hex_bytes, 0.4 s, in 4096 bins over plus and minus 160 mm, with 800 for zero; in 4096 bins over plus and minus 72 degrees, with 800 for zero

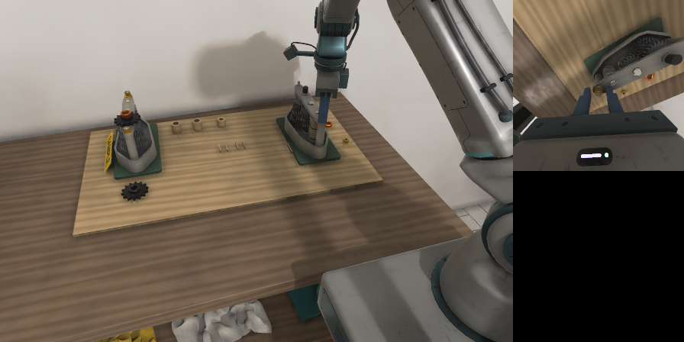R 156 470 771, 0 100 0, 16 0 99, 28. Base. Camera 613, 0 64 77, 100 1 0

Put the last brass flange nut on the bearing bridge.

80080370E800800800BDA800800800
